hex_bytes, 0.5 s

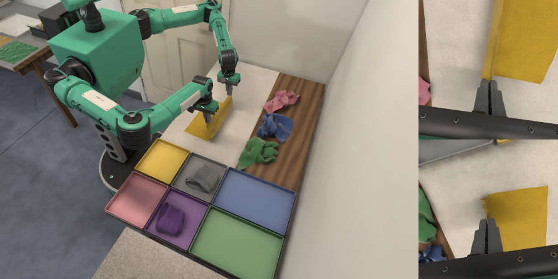R -6 874 796, 11 99 -5, -88 12 47, 2. L 110 894 1015, 10 99 -6, -88 12 46, 2. Base. Camera 1013, 0 79 61, 100 0 0

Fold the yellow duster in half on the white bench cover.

7F7A168EB947800801FFF7FE9AA8B192F80C803FFF800800800
